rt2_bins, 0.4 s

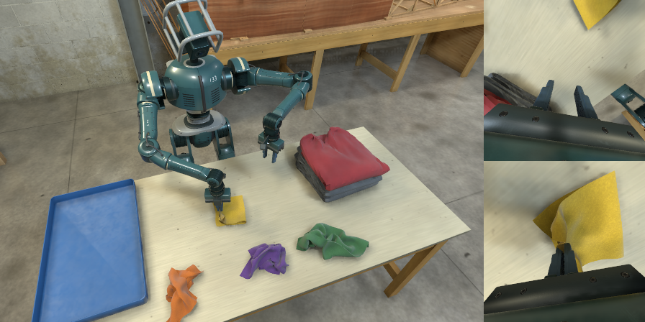R 526 -49 841, 1 4 -100, 34 94 4, 3. L 447 222 1007, -1 0 -100, -87 -49 0, 40. Base. Camera 1319 -226 1938, -67 24 -70, 34 94 0

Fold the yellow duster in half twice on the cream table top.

0 128 130 138 122 130 128 255 128 128 128 128 128 128 161 128 128 128
